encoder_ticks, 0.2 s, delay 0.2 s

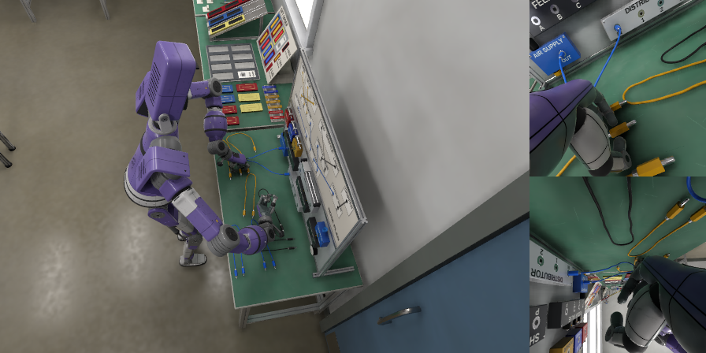R joints 70 54 -108 76 17 56 -107, 457 -150 146, 52 76 39, -32 60 -73, 6, tips 18 32 106, 18 62 107, 6 44 74, -10 41 66. L joints 68 40 -117 116 -3 -68 118, 337 84 -3, 5 -14 -99, -100 -3 -5, 10, tips 18 -29 107, 17 -65 108, 6 -43 75, -10 -40 66. Torso joints 525. Base. Camera 153 -886 1576, 17 50 -85, 98 -19 8
2841,2661,825,2908,2241,2685,828,6,18,32,106,18,62,107,6,44,74,-10,41,66,2825,2502,712,3373,2011,1269,3387,10,18,-29,107,17,-65,108,6,-43,75,-10,-40,66,525,0,0,2048

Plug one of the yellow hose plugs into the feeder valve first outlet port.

2841,2661,825,2907,2241,2685,828,7,17,31,107,18,63,108,6,44,75,-10,41,66,2821,2500,712,3366,2008,1272,3389,9,18,-29,107,17,-65,108,6,-44,75,-10,-40,67,525,0,0,2048
